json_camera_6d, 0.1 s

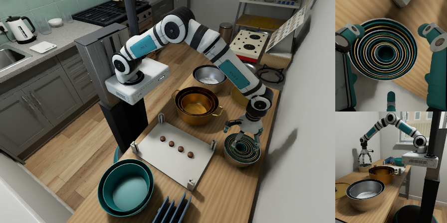R 359 122 811, 4 67 74, 73 -52 44, 140, tips 0 -78 147, 75 -25 147, 46 63 147, -46 64 147, -75 -24 147. Base. Camera 835, -3 -67 -74
{"arm": {"position": [0.359, 0.122, 0.811], "rotation": [-0.686, -0.520, 0.509, 0.726, -0.525, 0.444], "gripper": 0.140, "thumb": [0.000, -0.078, 0.147], "index": [0.075, -0.025, 0.147], "middle": [0.046, 0.063, 0.147], "ring": [-0.046, 0.064, 0.147], "little": [-0.075, -0.024, 0.147]}, "base": [0.000, 0.000, 0.000]}

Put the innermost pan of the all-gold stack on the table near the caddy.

{"arm": {"position": [0.333, 0.083, 0.830], "rotation": [-0.686, -0.522, 0.506, 0.727, -0.523, 0.445], "gripper": 0.124, "thumb": [0.000, -0.072, 0.147], "index": [0.066, -0.022, 0.147], "middle": [0.040, 0.054, 0.147], "ring": [-0.040, 0.055, 0.147], "little": [-0.065, -0.020, 0.147]}, "base": [0.000, 0.000, 0.000]}
